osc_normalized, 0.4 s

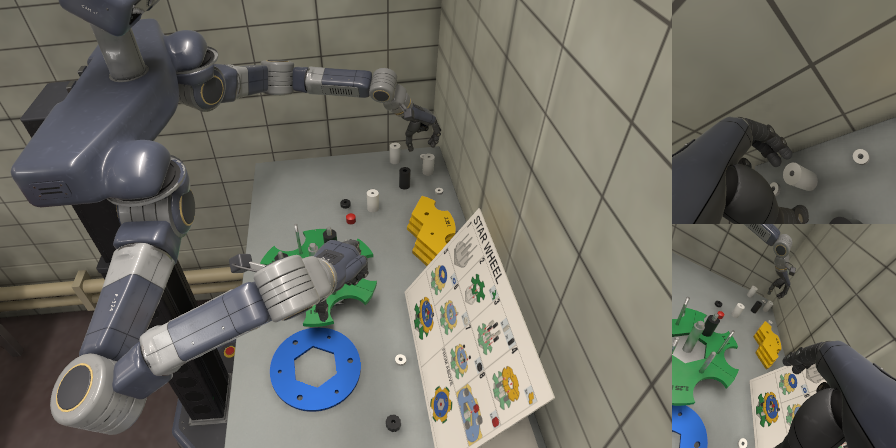R 370 -297 315, 10 19 -98, 46 86 21, 96, tips 15 -12 123, 24 106 124, 6 106 126, -10 40 66, -21 39 60. L 635 349 132, -1 0 -100, -96 -28 1, 50, tips 15 -14 124, 24 -79 125, 6 -79 126, -10 -40 66, -21 -39 59. Base. Camera 390 -835 974, -2 72 -69, 100 -5 -7

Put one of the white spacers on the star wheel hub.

[0.000, 0.000, 0.000, 0.000, 0.000, 0.000, -1.00, 0.000, 0.000, 0.000, 0.000, 0.000, 0.000, 0.000, 0.000, 0.000, 0.000, 0.000, 0.000, 0.000, 0.000, 0.000, 0.202, 0.197, -0.166, 0.003, 0.002, 0.330, -0.04, 0.000, 0.000, 0.000, 0.000, 0.000, 0.000, 0.000, 0.000, 0.000, 0.000, 0.000, 0.000, 0.000, 0.000, 0.000, 0.000, 0.000, 0.000]
